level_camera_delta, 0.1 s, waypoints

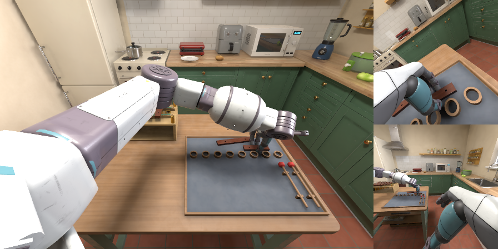R 585 220 -249, -47 83 30, 33 -15 93, 119, tips 21 -13 152, 30 130 154, 6 130 155. L 349 545 527, 0 100 0, 0 0 -100, 23, tips 21 -35 153, 34 -78 154, 9 -79 154. Base. Head 40 38. Camera 1372, 0 61 79, 100 0 0

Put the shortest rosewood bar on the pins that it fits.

R500500501500501500500t500500500i500500500m500500500 L498485501500500500485t501489498i499506498m500505498 B500500500 E496500
